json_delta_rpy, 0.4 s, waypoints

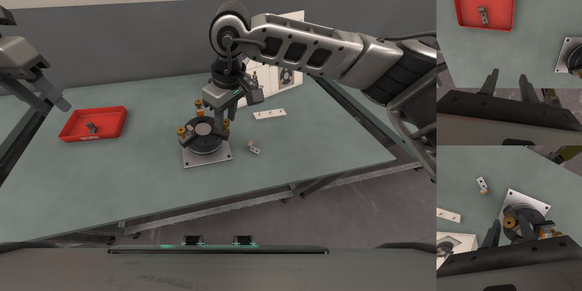R 403 -20 1000, 1 0 -100, -72 69 -1, 38. L 369 369 1083, 0 0 -100, -1 -100 0, 45. Base. Head 0 55. Camera 112 0 1295, 57 0 -82, 0 -100 0

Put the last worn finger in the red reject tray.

{"right": {"position": {"x": 0.4, "y": -0.4, "z": -0.7}, "grip": 0.31}, "left": {"rotation": {"roll": 0.0, "pitch": 0.0, "yaw": -0.3}}, "base": {"forward": -0.1, "left": 0.0, "turn_left": 0.0}, "head": {"pan": 0.0, "tilt": -0.5}}
